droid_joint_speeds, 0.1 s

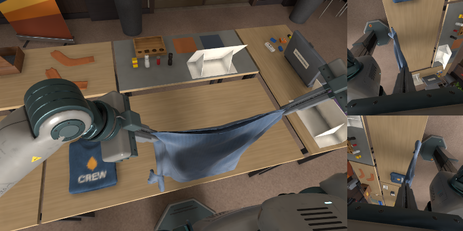R joints 151 62 -97 121 -35 82 -24, 356 -203 802, 12 50 -86, -99 0 -14, 3. L joints 152 62 -99 121 -35 82 -24, 353 205 802, 12 -50 -86, 99 1 14, 3. Torso joints 936. Base. Camera 158 228 1253, 47 -18 -86, -23 -97 7

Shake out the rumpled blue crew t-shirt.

[0.00, 0.00, 0.00, 0.00, 0.00, 0.00, 0.00, 1.00, 0.00, 0.00, 0.00, 0.00, 0.00, 0.00, 0.00, 0.98, 0.000, 0.000, 0.000, 0.00]
